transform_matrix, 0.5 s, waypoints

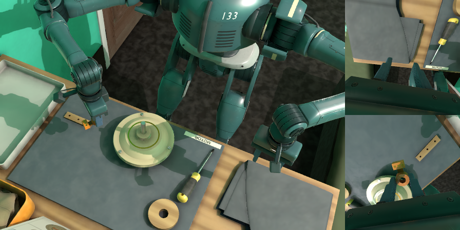R 456 -205 143, 0 -1 -100, -59 -81 1, 31. L 401 303 187, 1 0 -100, -10 -99 0, 50. Base. Camera 938 228 1104, -51 -20 -83, -42 91 4
right matrix: 0.810 -0.587 0.001 0.456 -0.587 -0.810 -0.007 -0.205 0.004 0.005 -1.000 0.143; gripper: 0.031
left matrix: 0.995 -0.102 0.010 0.401 -0.102 -0.995 0.000 0.303 0.010 -0.001 -1.000 0.187; gripper: 0.050
base: 0.000 0.000 0.000

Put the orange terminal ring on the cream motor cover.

right matrix: 1.000 0.004 -0.005 0.423 0.004 -1.000 -0.006 -0.087 -0.005 0.006 -1.000 0.198; gripper: 0.025
